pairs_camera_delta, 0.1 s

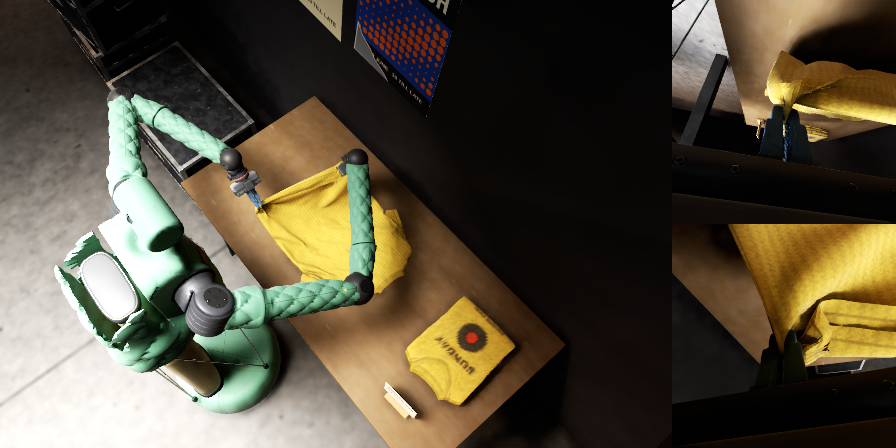R 43 -239 2344, -18 3 98, -80 58 -16, 3. L -309 -82 2220, 45 79 42, 77 -58 28, 5. Base. Camera 2184, -3 -44 -90

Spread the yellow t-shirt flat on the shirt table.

R: position x=-22 y=-10 z=+34 rotation rx=-0.9 ry=+0.6 rz=-0.3 grip=-3 | L: position x=-24 y=-12 z=+40 rotation rx=+0.2 ry=-4.2 rz=-0.7 grip=-5 | base forward=+0 left=+0 turn_left=+0.0
